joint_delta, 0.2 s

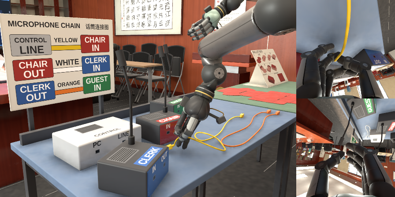R joints 115 47 -101 105 -45 -5 9, 692 -109 1157, 66 45 -60, -69 68 -25, 4, tips 0 -12 145, 23 10 147, 0 10 147, -23 10 147. L joints 85 50 -104 101 -84 -36 79, 554 398 827, 28 43 -86, -46 84 28, 0, tips 0 -13 129, 23 -37 146, 0 -19 147, -23 20 112. Torso joints 704. Base. Camera 304 1112 1135, 44 -87 -22, -89 -45 0

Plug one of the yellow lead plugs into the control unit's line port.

Rt500500500i500500500m500500500r500500500 L526499469519502544580500t500499499i500500500m500501499r500500501 B500500500
